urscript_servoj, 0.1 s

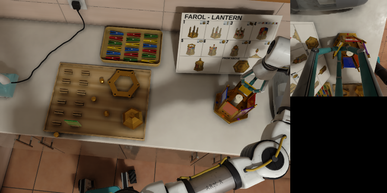R joints 73 83 -70 50 -95 90 17, 417 -765 1048, 1 -2 -100, -63 77 -3, 0, tips 0 -7 199, 4 5 198, -4 5 199. Torso joints 461. Base. Camera 63 -264 2041, 36 -6 -93, -16 -99 0
servoj([1.2816, 1.4559, -1.2210, 0.8769, -1.6521, 1.5636, 0.3006])
rq_move(255)
set_thumb([0.000, -0.007, 0.199])
set_index([0.004, 0.005, 0.198])
set_middle([-0.004, 0.005, 0.199])
set_torso([0.461])
set_base([0.000, 0.000, 0.0000])

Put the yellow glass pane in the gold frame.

servoj([1.2607, 1.4536, -1.2275, 0.8737, -1.6369, 1.5402, 0.3005])
rq_move(244)
set_thumb([0.000, 0.007, 0.194])
set_index([-0.010, -0.005, 0.191])
set_middle([0.011, -0.006, 0.192])
